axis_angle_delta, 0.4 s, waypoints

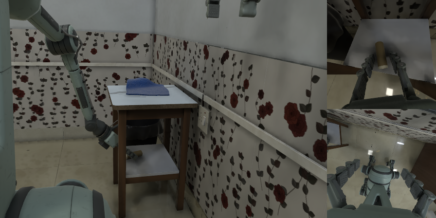R 479 54 776, 0 0 -100, 0 -100 0, 116. L 407 701 214, 66 24 -71, 34 -94 0, 44. Camera 246 -413 761, 25 92 -29, 97 -25 5

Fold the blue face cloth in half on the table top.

right position: 0.0 0.0 0.0
left position: -10.2 -3.5 9.5; rotation: -0.16 0.73 -0.66 2.2
